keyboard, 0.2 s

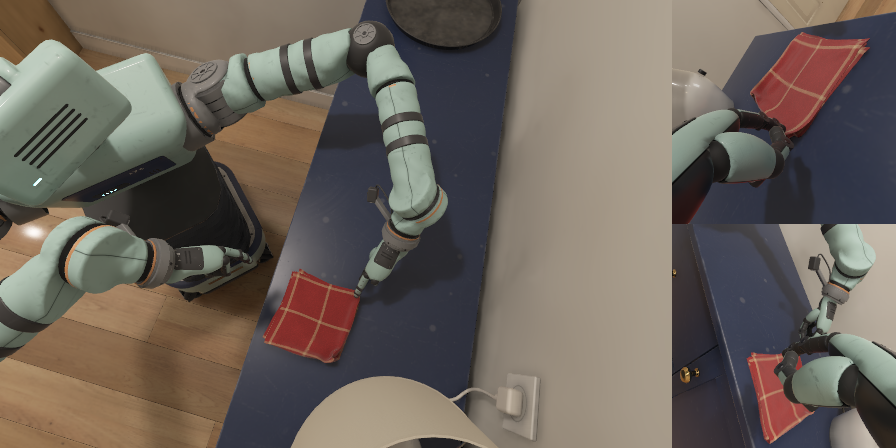R -172 588 120, 4 99 -13, 97 0 26, 0, tips 27 65 80, 24 92 102, 4 33 54. L 103 695 144, 6 100 -3, 48 0 88, 0, tips 28 -66 79, 24 -93 102, 4 -34 54. Camera 1525, 4 94 34, 100 -4 0

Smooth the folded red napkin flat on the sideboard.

L> d1 f10
